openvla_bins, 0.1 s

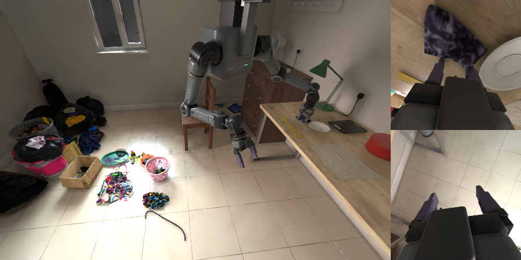R 274 158 862, 34 93 13, -80 36 -47, 94. L 913 -84 1426, 0 80 60, 53 51 -68, 52. Base. Camera 1607, 0 -80 -60

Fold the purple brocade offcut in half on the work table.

128 128 128 128 128 128 255 128 121 123 128 128 128 141 128 128 128
